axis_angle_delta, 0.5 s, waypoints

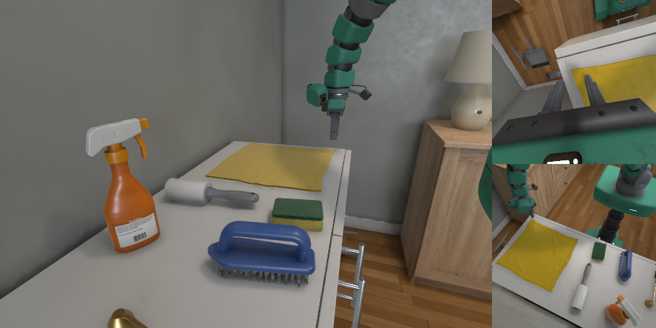R 412 -469 59, 0 0 -100, 2 100 0, 40. Camera 354 418 302, 37 -85 -37, -92 -38 -5

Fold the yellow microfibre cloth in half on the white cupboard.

position: 0.2 0.0 -4.1; rotation: -0.96 -0.26 -0.06 0.2
